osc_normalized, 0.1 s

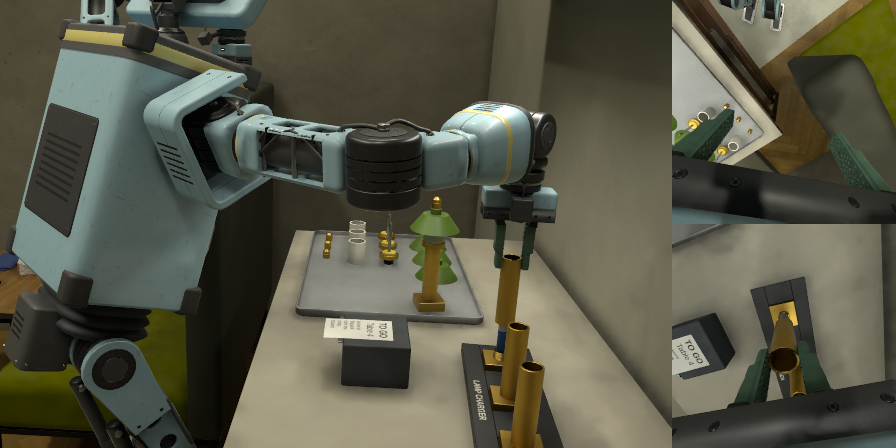R 379 -578 1027, 0 0 -100, 70 -72 0, 31. L 353 249 1213, 0 0 -100, 0 100 0, 110. Base. Camera -516 -1195 1382, 62 73 -28, 77 -64 4

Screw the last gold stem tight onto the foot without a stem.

[0.000, 0.000, -0.013, 0.000, 0.000, 0.000, 0.57, 0.000, 0.000, 0.000, 0.000, 0.000, 0.000, -1.00, 0.000, 0.000, 0.000]
